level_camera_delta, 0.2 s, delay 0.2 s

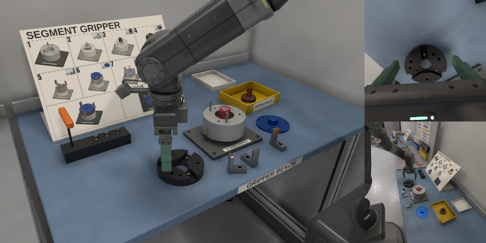R -31 398 548, 0 100 0, -4 0 100, 110. Base. Camera 459, 1 51 86, 100 -1 0

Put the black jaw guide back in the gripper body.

R500506500500499500500 B500500500
